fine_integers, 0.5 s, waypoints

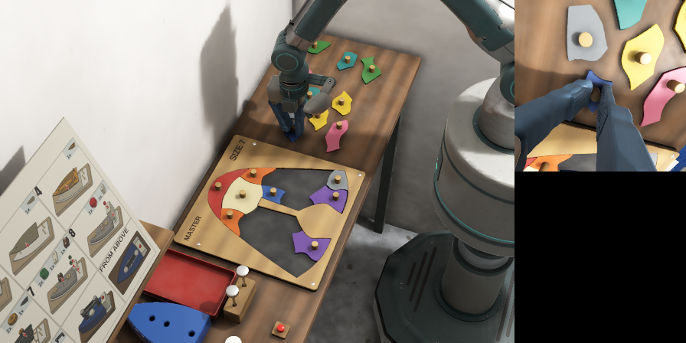R 511 87 18, -6 -1 -100, -100 -8 6, 13. Camera 76 1197 1336, 28 -56 -78, -92 -39 -5
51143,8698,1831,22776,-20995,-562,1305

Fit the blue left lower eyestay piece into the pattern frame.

51054,9030,5001,22608,-21204,-547,863
